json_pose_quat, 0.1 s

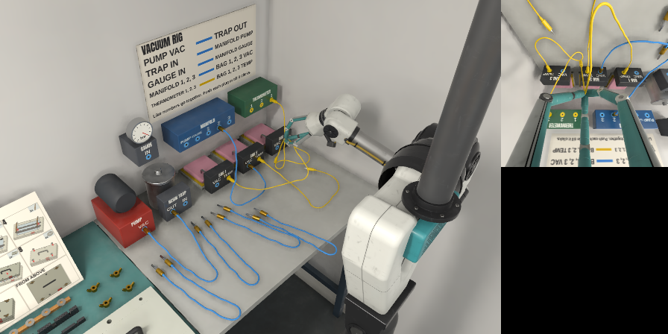R 589 -459 188, 70 -2 -71, 38 86 35, 0, tips 0 -5 200, 6 4 201, -4 3 201. Base. Camera -149 555 1101, 51 -57 -64, -74 -67 0
{"arm": {"position": [0.589, -0.459, 0.188], "rotation": [0.369, 0.250, 0.890, 0.094], "gripper": 0.000, "thumb": [0.000, -0.005, 0.200], "index": [0.006, 0.004, 0.201], "middle": [-0.004, 0.003, 0.201]}, "base": [0.000, 0.000, 0.000]}

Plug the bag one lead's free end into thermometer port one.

{"arm": {"position": [0.581, -0.452, 0.202], "rotation": [0.368, 0.249, 0.891, 0.094], "thumb": [0.000, 0.002, 0.198], "index": [-0.002, -0.002, 0.197], "middle": [0.004, -0.002, 0.197]}}
